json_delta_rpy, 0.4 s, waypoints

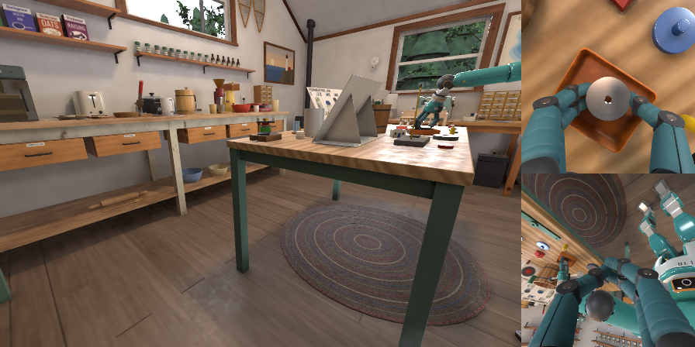R 481 -46 1063, -20 50 -84, -82 -56 -13, 0, tips 0 -4 145, 12 3 146, -12 3 147. L 559 463 813, 29 14 -95, 41 -91 -1, 45, tips 0 32 146, 12 -29 146, -12 -30 146. Base. Camera -853 959 936, 91 28 -29, 29 -96 -2

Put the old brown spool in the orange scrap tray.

{"right": {"position": {"x": -0.1, "y": -0.1, "z": 0.5}, "thumb": {"thumb_x": 0.0, "thumb_y": 2.9, "thumb_z": -1.2}, "index": {"index_x": 0.0, "index_y": -2.6, "index_z": -1.3}, "middle": {"middle_x": 0.0, "middle_y": -2.2, "middle_z": -1.0}}, "left": {"position": {"x": -0.4, "y": 0.0, "z": -4.7}, "rotation": {"roll": 0.1, "pitch": -0.1, "yaw": 0.0}, "grip": 0.39, "thumb": {"thumb_x": 0.0, "thumb_y": 3.2, "thumb_z": 0.2}, "index": {"index_x": 0.0, "index_y": -3.1, "index_z": 0.3}, "middle": {"middle_x": 0.0, "middle_y": -3.1, "middle_z": 0.3}}, "base": {"forward": -0.1, "left": 0.1, "turn_left": 0.0}}
